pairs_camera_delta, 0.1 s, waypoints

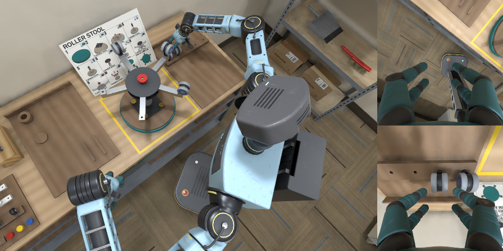R -65 -471 1201, -30 6 95, -78 56 -28, 46, tips 18 -31 130, 19 31 131, -19 31 131, -19 -31 131. L -248 218 684, -9 35 93, 29 -88 36, 45, tips 18 30 131, 19 -31 131, -19 -31 131, -19 31 131. Base. Camera 1861, 9 -35 -93

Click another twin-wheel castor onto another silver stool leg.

R: position x=-3 y=+11 z=+28 rotation rx=+0.0 ry=-0.3 rz=+0.2 grip=-1 thumb thumb_x=+0 thumb_y=-1 thumb_z=+0 index index_x=+0 index_y=+0 index_z=+0 middle middle_x=+0 middle_y=+1 middle_z=+0 ring ring_x=+0 ring_y=+0 ring_z=+0 | L: position x=+0 y=+0 z=+0 rotation rx=+0.2 ry=-0.1 rz=-0.4 grip=-1 thumb thumb_x=+0 thumb_y=+0 thumb_z=+0 index index_x=+0 index_y=+0 index_z=+0 middle middle_x=+0 middle_y=+0 middle_z=+0 ring ring_x=+0 ring_y=+1 ring_z=+0 | base forward=+0 left=+0 turn_left=+0.0
